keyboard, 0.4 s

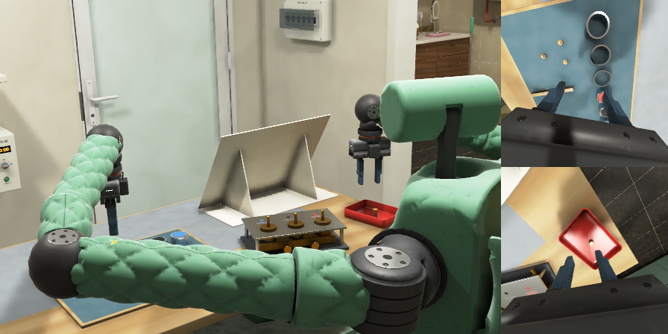R 326 616 1875, 0 100 0, 98 0 19, 40. L -356 605 1547, 1 100 0, -21 0 98, 69. Camera 737, -1 29 96, 100 3 0

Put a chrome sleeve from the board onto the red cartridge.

L> a64 f8 s12
